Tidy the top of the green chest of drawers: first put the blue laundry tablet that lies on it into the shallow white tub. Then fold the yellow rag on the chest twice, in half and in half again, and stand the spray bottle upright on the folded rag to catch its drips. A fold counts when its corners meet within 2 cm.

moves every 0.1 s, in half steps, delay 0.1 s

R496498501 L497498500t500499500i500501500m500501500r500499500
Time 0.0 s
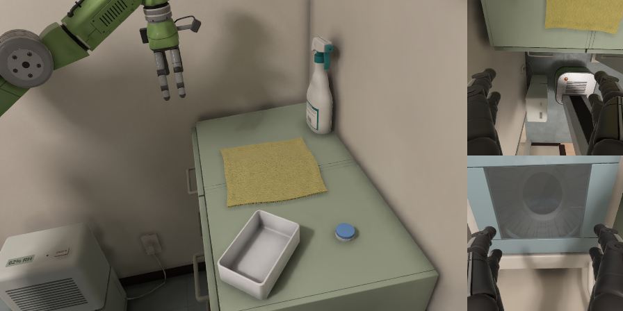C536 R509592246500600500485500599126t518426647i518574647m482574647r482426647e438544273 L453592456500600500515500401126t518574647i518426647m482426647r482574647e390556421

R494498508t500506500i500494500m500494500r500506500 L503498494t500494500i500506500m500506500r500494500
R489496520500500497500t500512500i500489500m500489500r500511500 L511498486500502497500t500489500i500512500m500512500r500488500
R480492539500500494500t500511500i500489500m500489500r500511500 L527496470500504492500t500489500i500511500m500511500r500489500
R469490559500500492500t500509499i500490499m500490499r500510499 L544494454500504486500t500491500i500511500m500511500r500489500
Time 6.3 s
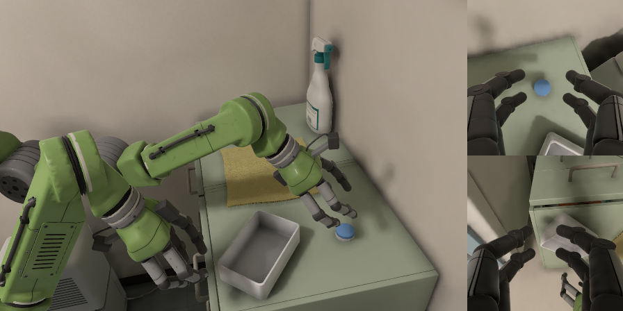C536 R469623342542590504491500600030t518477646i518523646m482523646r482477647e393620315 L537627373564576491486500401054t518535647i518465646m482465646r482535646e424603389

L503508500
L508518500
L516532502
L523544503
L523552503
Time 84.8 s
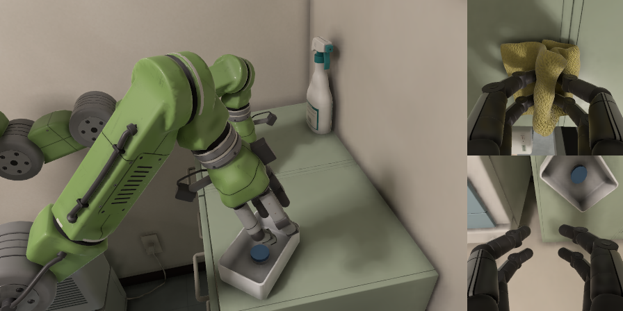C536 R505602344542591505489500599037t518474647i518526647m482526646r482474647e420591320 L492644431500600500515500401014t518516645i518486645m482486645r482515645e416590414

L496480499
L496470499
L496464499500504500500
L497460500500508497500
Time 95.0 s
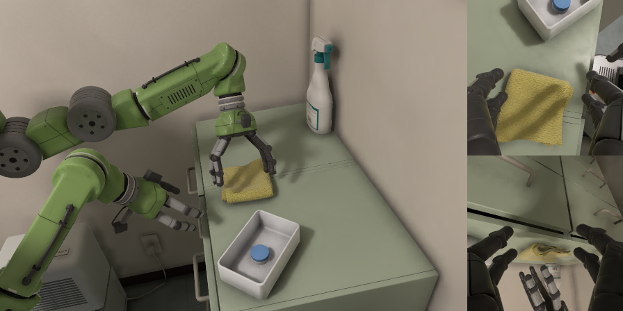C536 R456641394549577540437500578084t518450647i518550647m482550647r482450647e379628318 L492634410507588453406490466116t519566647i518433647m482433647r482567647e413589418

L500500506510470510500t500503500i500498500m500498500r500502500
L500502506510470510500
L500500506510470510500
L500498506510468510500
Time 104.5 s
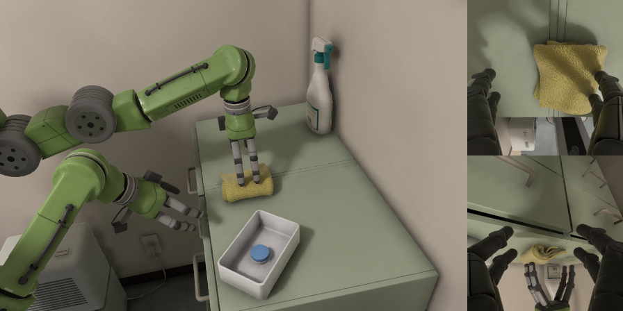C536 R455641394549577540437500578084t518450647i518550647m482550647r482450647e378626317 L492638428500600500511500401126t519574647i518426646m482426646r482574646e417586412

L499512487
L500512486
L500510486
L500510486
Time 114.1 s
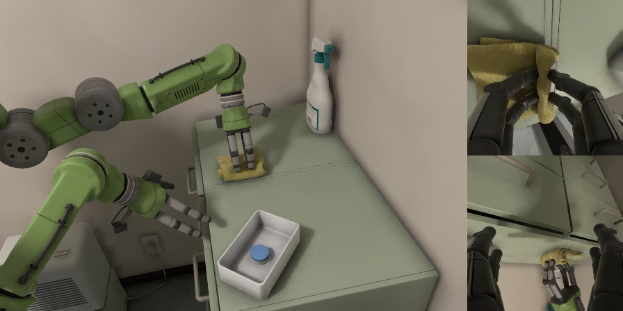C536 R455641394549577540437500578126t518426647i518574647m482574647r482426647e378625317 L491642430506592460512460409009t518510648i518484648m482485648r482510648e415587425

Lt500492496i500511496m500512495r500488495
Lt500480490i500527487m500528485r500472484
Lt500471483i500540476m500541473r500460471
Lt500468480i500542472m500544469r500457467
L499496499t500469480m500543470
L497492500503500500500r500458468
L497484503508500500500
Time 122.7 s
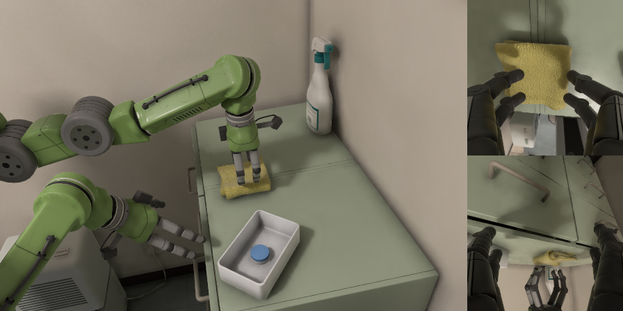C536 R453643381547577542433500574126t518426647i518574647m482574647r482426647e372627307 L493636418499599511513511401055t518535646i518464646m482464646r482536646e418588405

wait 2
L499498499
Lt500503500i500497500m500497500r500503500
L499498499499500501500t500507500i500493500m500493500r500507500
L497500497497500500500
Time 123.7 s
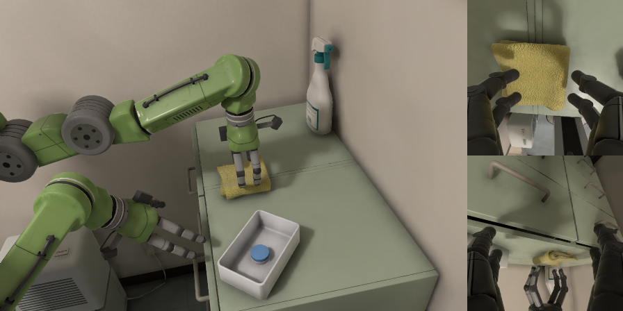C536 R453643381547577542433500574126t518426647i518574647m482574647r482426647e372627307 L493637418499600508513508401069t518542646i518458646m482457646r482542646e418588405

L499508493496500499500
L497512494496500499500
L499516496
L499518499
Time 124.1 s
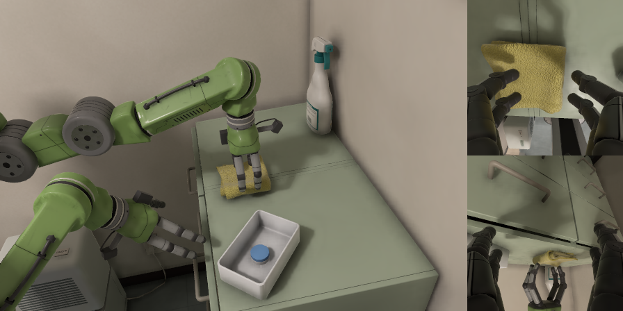C536 R453643381547577542433500574126t518426647i518574647m482574647r482426647e372627307 L493639416499600505513505401069t518542646i518457646m482457646r482542646e418589406

L499520499
L497520500
L499514499
L496510499
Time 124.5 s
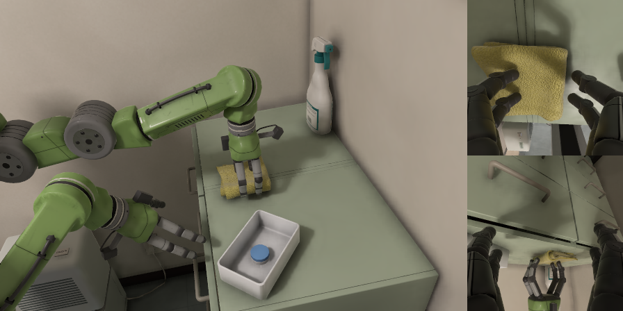C536 R453643381547577542433500574126t518426647i518574647m482574647r482426647e372627307 L493644416499600505513505401069t518542646i518457646m482457646r482542646e418591406

hold
Lt500497500i500503500m500503500r500497500
L499498501499500499500t500495500i500505500m500505500r500495500
L499500504496500499500t500495500i500505500m500505500
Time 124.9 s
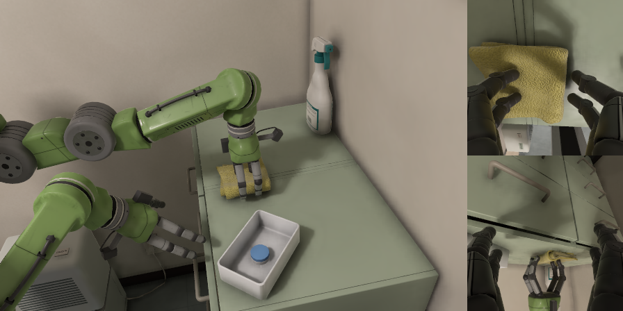C536 R453643381547577542433500574126t518426647i518574647m482574647r482426647e372627307 L493644416499600505513505401066t518541646i518458646m482458646r482541646e417592406

L499500507493500499500t500495500i500505500m500505500r500495500
L497498508490500499500t500495500i500505500m500505500r500495500
L496496507490500499500t500496500i500505500m500505500r500495500
L496496507490500499500t500496500i500505500m500505500r500495500
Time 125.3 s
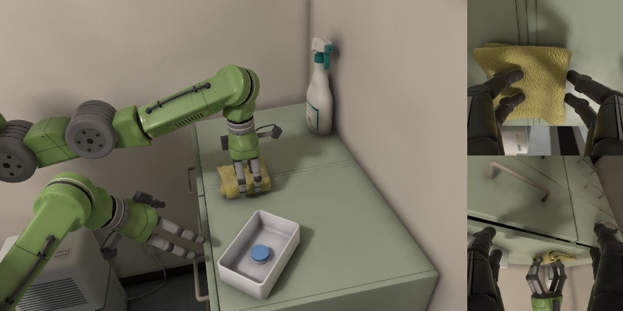C536 R453643381547577542433500574126t518426647i518574647m482574647r482426647e372627307 L493644418500600499513499401054t518534646i518464646m482464646r482535646e417592407

L496496507487500499500t500496500i500505500m500505500r500495500
L497494508486500497500t500496500i500505500m500505500r500495500
L497494508486500497500t500496500i500504500m500504500r500495500
L496496507486500497500t500496500i500504500m500504500r500495500
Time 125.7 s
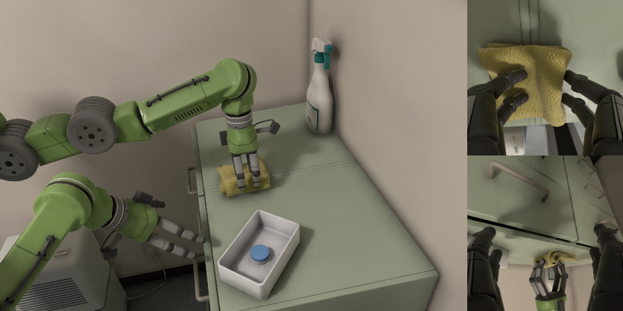C536 R453643381547577542433500574126t518426647i518574647m482574647r482426647e372627307 L493644419501600491513491401044t518530646i518469646m482469646r482529646e416591411

L496496507484500498500t500496500i500504500m500504500r500495500
L496498507484500498500t500496500i500504500m500504500r500496500
L497498508483500497500t500496500i500504500m500504500r500496500
L497498508483500497500t500496500i500504500m500504500r500496500
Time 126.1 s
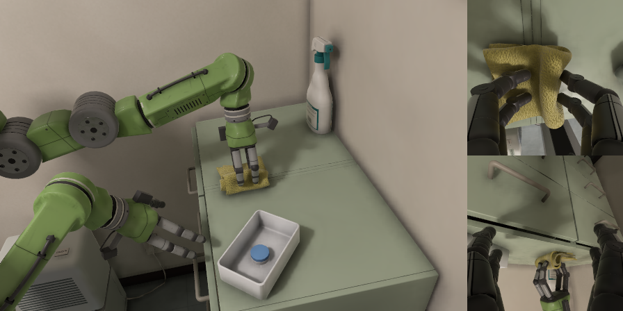C536 R453643381547577542433500574126t518426647i518574647m482574647r482426647e372627307 L492643420502598480513480403035t518524646i518474646m482473646r482524646e416590414

L497496508483498497500t500496500i500504500m500504500r500496500
L497496508482500496500t500496500i500504500m500504500r500496500
L496498507483500497500t500496500i500504500m500504500r500496500
L496498507486500497500t500496500i500504500m500504500r500496500
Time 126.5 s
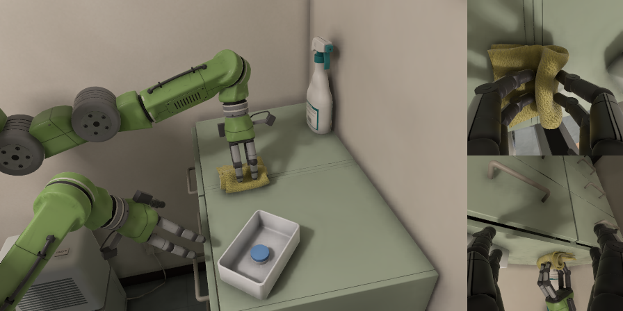C536 R453643381547577542433500574126t518426647i518574647m482574647r482426647e372627307 L492643422505595468512468406025t518519646i518478646m482478646r482520646e416589419

L496498507487500499500t500496500i500504500m500504500r500496500
L496496507489500497500t500496500i500504500r500495500
L496496507492500497500t500496500i500504500m500504500r500495500
L497498506493500499500t500496500i500504500r500495500
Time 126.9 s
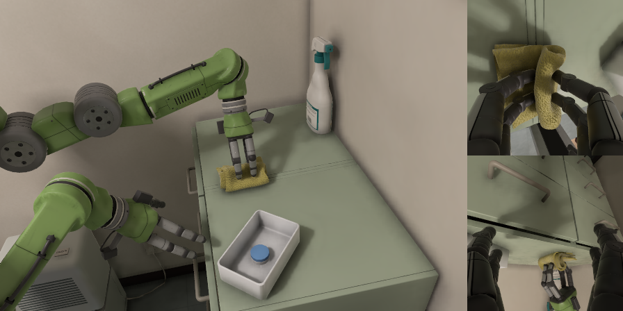C536 R453643381547577542433500574126t518426647i518574647m482574647r482426647e372627307 L492642424506592460512460409016t518515646i518483646m482482646r482515647e416589422

L497498506494500500500t500495500i500504501m500504501r500495500
L499498504494500500500t500495500i500504501r500494500
L497498503t500494500i500505500m500505500r500494499
Lt500494499i500507499m500506499r500493499
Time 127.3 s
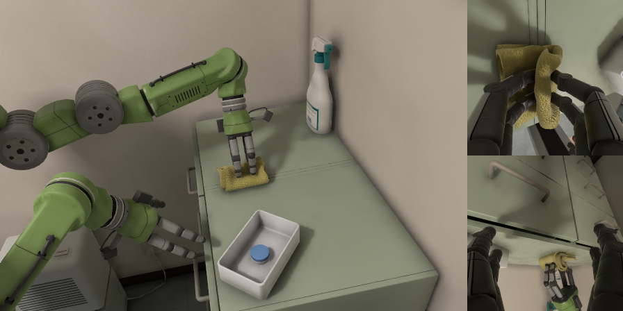C536 R453643381547577542433500574126t518426647i518574647m482574647r482426647e372627307 L492642425506590456512456411010t518511647i518486647m482485647r482512648e416588424

Lt500492499i500507499m500507499r500492499
Lt500497499i500503499r500494499
Lt500491496i500511496m500510496r500488495
Lt500479489i500528486m500527486r500471484
Lt500469481i500541474m500540474r500458471
Lt500467479i500544470m500543471r500456467
Lm500542471r500457468
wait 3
L497494500
L497490500499500499500
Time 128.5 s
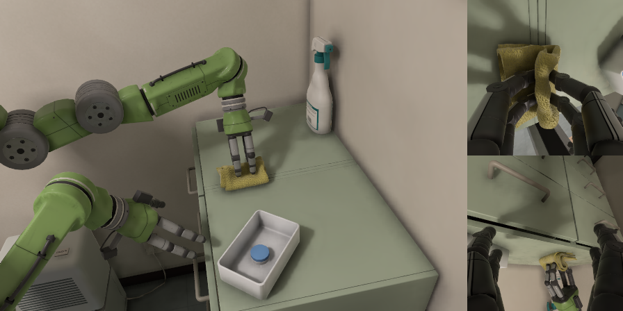C536 R453643381547577542433500574126t518426647i518574647m482574647r482426647e372627307 L492642425506590456512456411004t519508647i518488647m482488647r482509647e416588424

L497484503
L496480504496498499500
L497474506
L496476507496500499500
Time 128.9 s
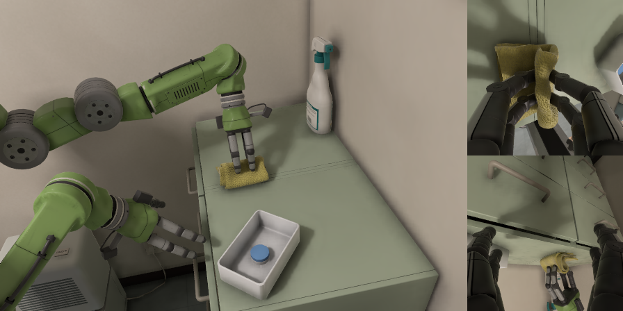C536 R453643381547577542433500574126t518426647i518574647m482574647r482426647e372627307 L492639426507589455512454412004t519508647i518488647m482488646r482509647e415586425

L497474506496500499500
L496476507496500499500
L497476506497500500500
L496480504497500500500
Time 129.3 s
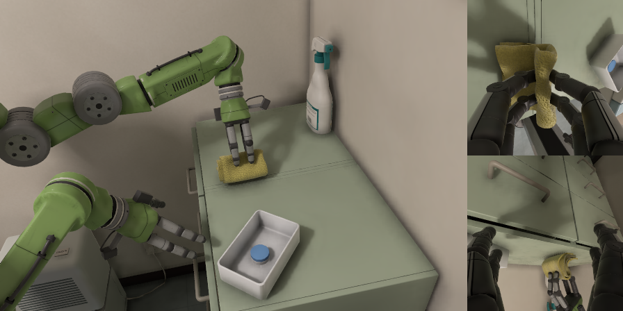C536 R453643381547577542433500574126t518426647i518574647m482574647r482426647e372627307 L491635427508588452512452413004t519508647i518488647m482488646r482509647e415583427

L497484503497500500500
L497490503
L497492500
Lm500541472
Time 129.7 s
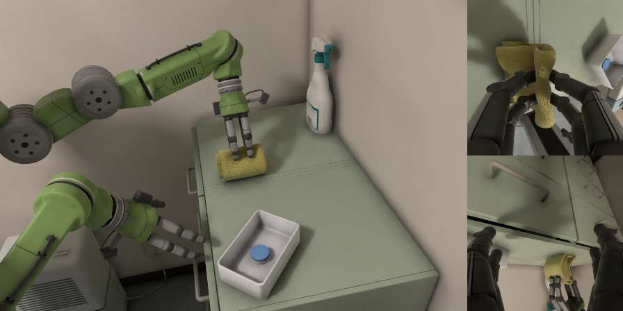C536 R453643381547577542433500574126t518426647i518574647m482574647r482426647e372627307 L491632428508587451511450414004t519508647i518488647m482488646r482509647e416581428

hold
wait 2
L499496496e503506500
Re503502503 L499494493e503510500
L499492493e501508496
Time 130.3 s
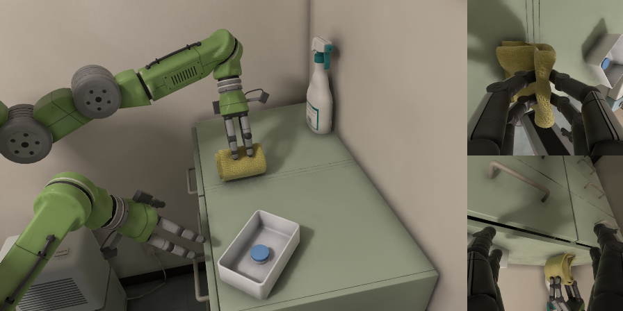C536 R453643381547577542433500574126t518426647i518574647m482574647r482426647e372627307 L491631428508587451511450414004t519508647i518488647m482488646r482509647e415581428

Re501498501 L499492493e503506500
L499494493
hold
hold
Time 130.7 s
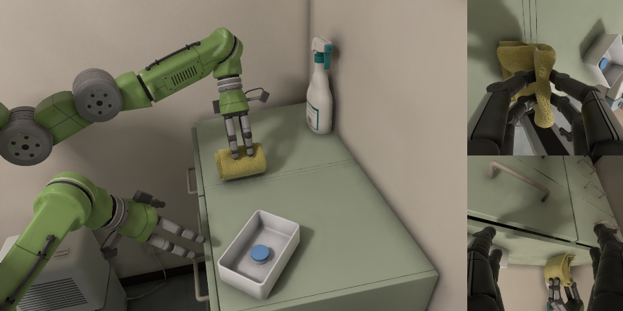C536 R453643381547577542433500574126t518426647i518574647m482574647r482426647e372627307 L491630427508587451511450414004t519508647i518488647m482488646r482509647e416582427

hold
L497500497496500499500
L497504497493500499500
L497512497487500499500
L497516497483500497500
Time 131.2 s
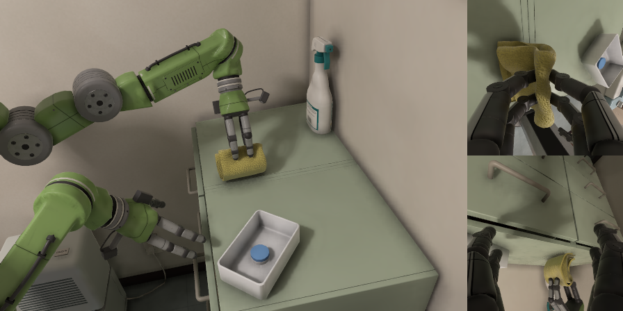C536 R453643381547577542433500574126t518426647i518574647m482574647r482426647e372627307 L491631427508586449511448415004t519508647i518488647m482488646r482509647e416583428

L497518497482500496500
L499518496482500496500
L500518494483500497500i500542471
L499520496486500497500
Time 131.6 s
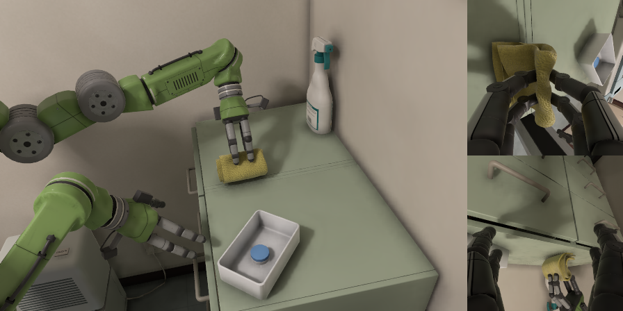C536 R453643381547577542433500574126t518426647i518574647m482574647r482426647e372627307 L491634426509578439510438422004t519508647i518489646m482489646r482509647e416585431

L499520493489500497500
L499520493
L499518493
L499516493
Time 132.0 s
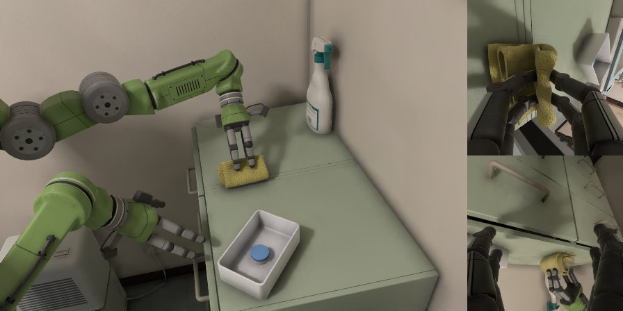C536 R453643381547577542433500574126t518426647i518574647m482574647r482426647e372627307 L492639425510573433509432427004t519509647i518489646m482489646r482509647e416587433

L497512494
L497508497
L497504497
hold
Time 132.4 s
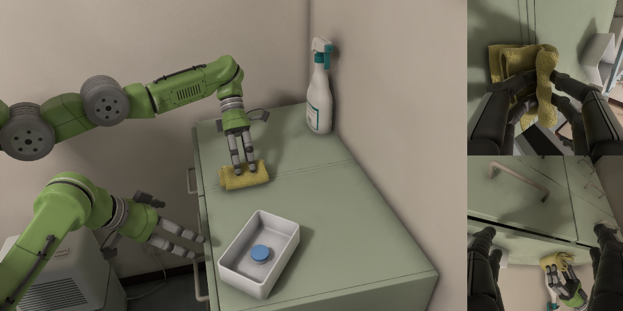C536 R453643381547577542433500574126t518426647i518574647m482574647r482426647e372627307 L492642425510573433509432427004t519509647i518489646m482489646r482509647e416589432

hold
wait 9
L499496496507500501500
L499496493516500502500
L499496490525500503500
